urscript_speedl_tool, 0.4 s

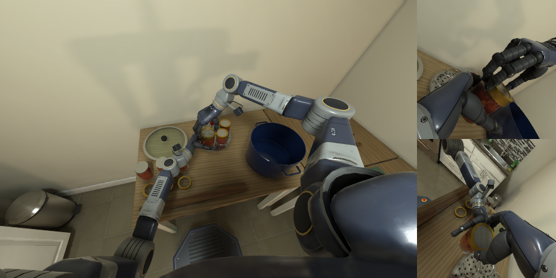R -5 495 424, 0 100 0, -93 0 -36, 62, tips 18 8 125, 23 87 126, 5 84 126, -10 43 56, -22 42 51. L 14 548 427, 97 7 23, 23 0 -97, 96, tips 15 16 122, 21 -105 124, 4 -106 126, -12 -107 121, -27 -101 104. Base. Camera 743, 0 79 61, 100 0 0

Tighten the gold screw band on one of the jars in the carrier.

speedl(in_tool([0.000, 0.000, 0.000, 0.00, 0.00, 0.00]), a=5) # right
rq_move(130) # right
set_thumb([-0.003, 0.000, 0.000]) # right
set_index([0.000, 0.000, 0.000]) # right
set_middle([0.000, 0.000, 0.000]) # right
set_ring([0.000, 0.000, 0.000]) # right
set_little([0.000, 0.000, 0.000]) # right
speedl(in_tool([0.000, 0.000, 0.000, 0.00, 0.00, 0.00]), a=5) # left
rq_move(0) # left
set_thumb([0.000, 0.000, 0.000]) # left
set_index([0.000, 0.000, 0.000]) # left
set_middle([0.000, 0.000, 0.000]) # left
set_ring([0.000, 0.000, 0.000]) # left
set_little([0.000, 0.000, 0.000]) # left
set_base([0.000, 0.000, 0.000])
